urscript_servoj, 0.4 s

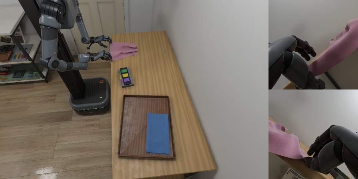R joints -21 34 -57 89 -112 -61 132, 322 -96 21, 77 -1 -64, 64 8 76, 7, tips 17 33 123, 24 56 125, 6 57 124, -13 40 67. L joints -10 43 -72 85 -101 -73 137, 308 134 -4, 77 0 -64, -64 8 -76, 62, tips 17 -7 124, 27 -86 125, 6 -86 125, -13 -40 67. Torso joints 766. Base. Camera 437 -1127 953, 6 58 -81, 99 -11 -1
servoj([-0.3701, 0.6007, -0.9897, 1.5602, -1.9586, -1.0725, 2.3091]) # right
rq_move(236) # right
set_thumb([0.017, 0.033, 0.123]) # right
set_index([0.024, 0.056, 0.125]) # right
set_middle([0.006, 0.057, 0.124]) # right
set_ring([-0.013, 0.040, 0.067]) # right
servoj([-0.1752, 0.7449, -1.2623, 1.4796, -1.7582, -1.2827, 2.3920]) # left
rq_move(90) # left
set_thumb([0.017, -0.007, 0.124]) # left
set_index([0.027, -0.086, 0.125]) # left
set_middle([0.006, -0.086, 0.125]) # left
set_ring([-0.013, -0.040, 0.067]) # left
set_torso([0.766])
set_base([0.000, 0.000, 0.0000])

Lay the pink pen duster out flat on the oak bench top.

rq_move(255) # right
set_thumb([0.017, 0.039, 0.123]) # right
set_index([0.024, 0.047, 0.124]) # right
set_middle([0.006, 0.049, 0.125]) # right
servoj([-0.1755, 0.7459, -1.2622, 1.4808, -1.7574, -1.2820, 2.3910]) # left
set_thumb([0.017, -0.008, 0.124]) # left
